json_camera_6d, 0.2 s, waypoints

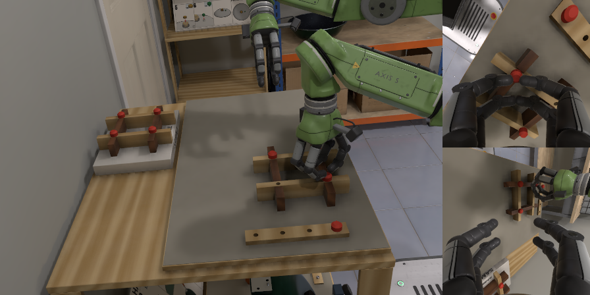R 113 -173 1051, 8 97 -22, -8 -22 -97, 57, tips 18 -37 146, 18 37 146, -18 37 147, -18 -37 147. L 204 51 912, 11 84 53, -79 40 -47, 8, tips 18 12 129, 18 -12 129, -18 -6 129, -18 6 129. Base. Camera 606, -11 -84 -53
{"right": {"position": [0.113, -0.173, 1.051], "rotation": [0.994, -0.097, -0.056, -0.076, -0.217, -0.973], "gripper": 0.057, "thumb": [0.018, -0.037, 0.146], "index": [0.018, 0.037, 0.146], "middle": [-0.018, 0.037, 0.147], "ring": [-0.018, -0.037, 0.147]}, "left": {"position": [0.204, 0.051, 0.912], "rotation": [0.607, 0.362, -0.707, -0.787, 0.398, -0.471], "gripper": 0.008, "thumb": [0.018, 0.012, 0.129], "index": [0.018, -0.012, 0.129], "middle": [-0.018, -0.006, 0.129], "ring": [-0.018, 0.006, 0.129]}, "base": [0.000, 0.000, 0.000]}

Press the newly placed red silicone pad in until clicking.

{"right": {"position": [0.113, -0.173, 1.051], "rotation": [0.994, -0.098, -0.056, -0.076, -0.217, -0.973], "gripper": 0.058, "thumb": [0.018, -0.037, 0.146], "index": [0.018, 0.037, 0.147], "middle": [-0.018, 0.037, 0.147], "ring": [-0.018, -0.038, 0.147]}, "left": {"position": [0.202, 0.043, 0.895], "rotation": [0.593, 0.368, -0.716, -0.797, 0.392, -0.459], "gripper": 0.000, "thumb": [0.018, 0.008, 0.128], "index": [0.018, -0.006, 0.128], "middle": [-0.018, -0.003, 0.128], "ring": [-0.018, 0.003, 0.128]}, "base": [0.000, 0.000, 0.000]}
